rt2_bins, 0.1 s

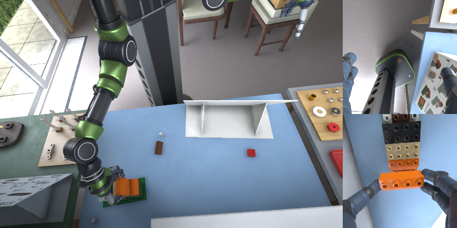R 384 -517 162, 8 13 -99, -89 46 -2, 58, tips 0 -35 145, 12 41 146, -12 40 147. L 328 441 329, 0 0 -100, 82 -58 0, 126, tips 0 75 145, 12 -74 147, -12 -74 147. Base. Camera 634 -374 863, -46 24 -86, 60 79 -10

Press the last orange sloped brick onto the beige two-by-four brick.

0 125 125 123 127 128 129 167 128 128 128 128 128 128 128 128 128 128 128 128 128 128 128 0 128 128 128 128 128 128 128 128 128 128 128 128
